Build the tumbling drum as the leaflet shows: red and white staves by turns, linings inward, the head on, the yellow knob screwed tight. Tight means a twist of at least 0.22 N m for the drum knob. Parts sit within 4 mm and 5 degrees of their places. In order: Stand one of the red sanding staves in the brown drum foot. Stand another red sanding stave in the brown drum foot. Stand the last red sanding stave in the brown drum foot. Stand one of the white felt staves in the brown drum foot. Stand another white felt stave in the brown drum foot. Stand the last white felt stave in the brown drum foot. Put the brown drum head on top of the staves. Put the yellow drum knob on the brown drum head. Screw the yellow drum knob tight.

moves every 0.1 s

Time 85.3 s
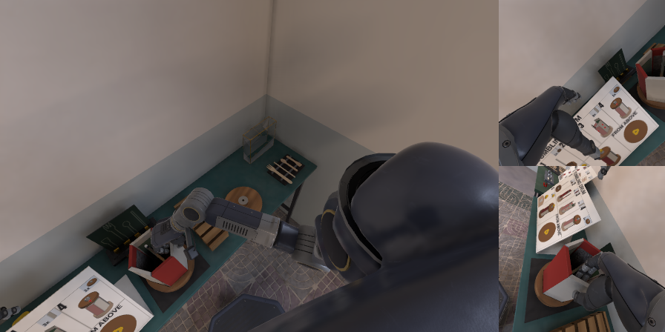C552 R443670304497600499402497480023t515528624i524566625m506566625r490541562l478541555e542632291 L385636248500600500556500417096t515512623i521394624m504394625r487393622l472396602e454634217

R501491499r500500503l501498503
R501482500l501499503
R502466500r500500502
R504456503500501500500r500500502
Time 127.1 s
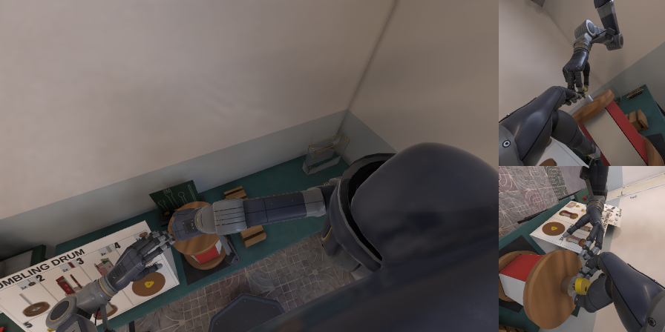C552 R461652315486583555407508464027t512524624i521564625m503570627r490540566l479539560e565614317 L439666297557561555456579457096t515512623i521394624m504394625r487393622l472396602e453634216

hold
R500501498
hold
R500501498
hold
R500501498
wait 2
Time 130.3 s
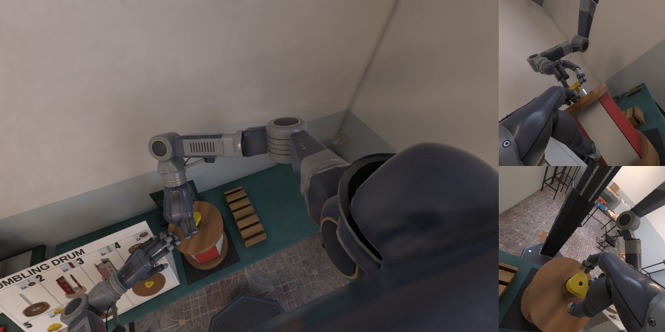C552 R460651318500600500520500402070t515504624i523589625m506589625r490540566l479539560e526589340 L442673299557561555456579458096t515512623i521393624m504392625r487393622l472396602e452634218

L501505499
L501505500i501502501
L502505500i501504501m501504501
Li501505502
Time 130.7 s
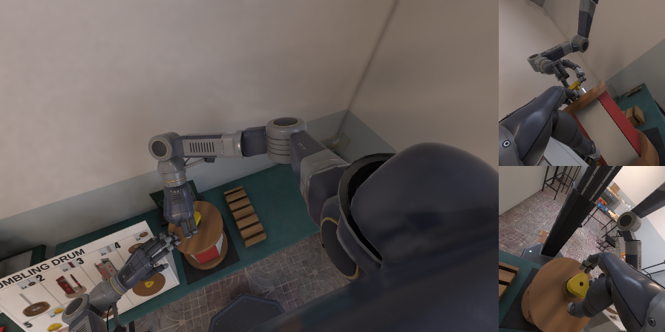C552 R460651319500600500520500402070t515504624i523589625m506589625r490540566l479539560e525589340 L441674299557560556456580459096t515512623i521391623m504390624r488392621l472396602e451634219

Li500506502m501506501r500502501
Lm500507502
Rt500504500i500496500m500496500 Li500507503m500508502r500503501
Rt500512500i500488500m500488500 Li500508503m500508502
Rt500512500m500488500 Lm500509502r500503501
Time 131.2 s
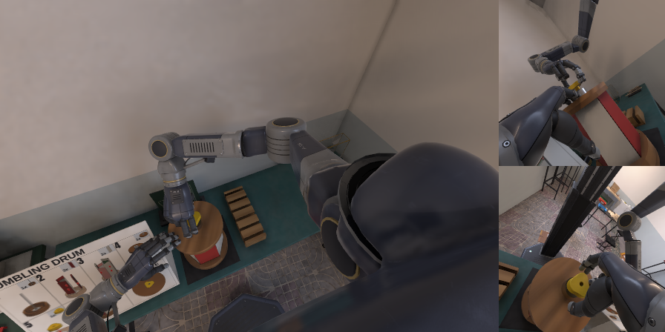C552 R460651319500600500520500402062t515508624i523585625m506585625r490540566l479539560e525589340 L441674299558560556457580459096t515512623i521392623m504390625r488392621l472396602e451634219

R501499500500501500500t500511500i500488500m500488500 Li500508503m500509502
Rt500510500i500488500m500488500 Li500508503m500509502r500503501
R501500500500503500500t500509500i500494500m500492500e502498501 Li500509503m500510502
R501500501501506500500t500499500i500499500m500499500e505498502 Lr500503500
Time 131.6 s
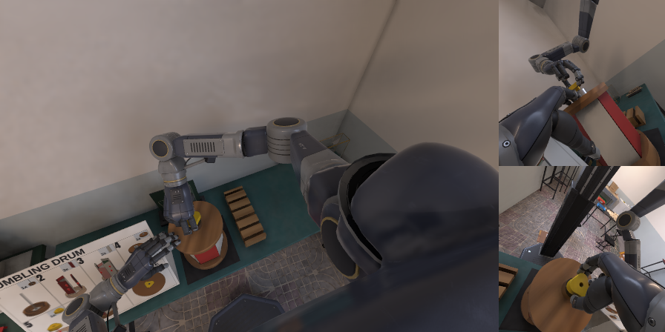C552 R460651319500600500517500401041t515518625i524574626m506574626r490540566l479539560e526589341 L441674299558560556457580459096t515512623i521393624m504392625r488393622l472396602e450634219

R501500502501517500500t501504499i499498499m500499499l500500499 Li500509503m500510501
R501500502500529500500t502509498i499494499m500496498r500500497l501500497
R501500501500540500500t501513498i499492499m500493498e540512497 Lm500511501
R500500501501548500500t501510498i499491498r500500497 Li500509503
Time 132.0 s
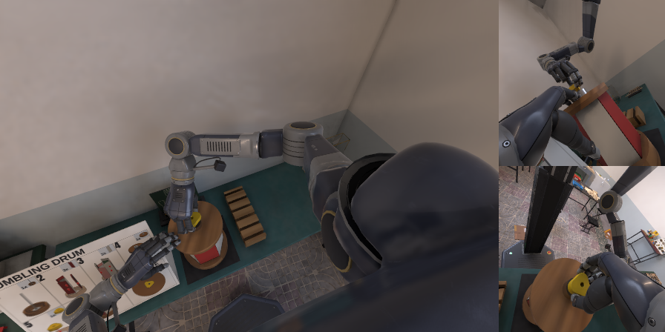C552 R460651319501600500477500403038t515521624i524575626m506575625r490540564l479539557e537593340 L441674299558560556457580459096t515512623i521393624m504393625r488394621l472396602e450634219

R500500501501551501500t501511498i499489498m500491498r500500497l501500497e549513490 Li500509503r500501501
R500500501500551501500r500500497 Lm501510502
R501500502500549500500 Li500510503
R501501502501546500500r500500497l500500498 Lm501511502
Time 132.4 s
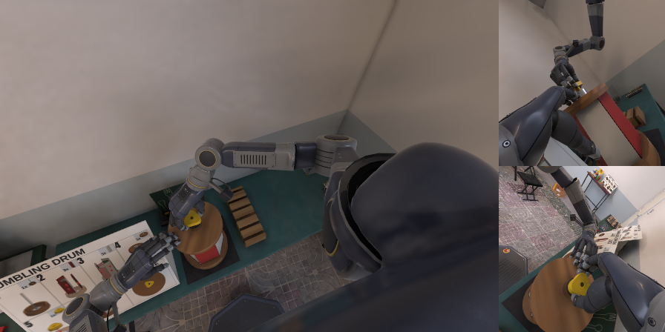C552 R460651319501600500416501446037t515522624i525574625m506574625r491540561l480539555e556598335 L441674299558559556457580459096t515512623i521394624m504393625r488394622l472396602e450634220

R501501501501545500500l500500498 Lr500501500
R501501501501545500500
R501501501501546500500r500501498l500501498 Lr499500500
R502500501501549500500
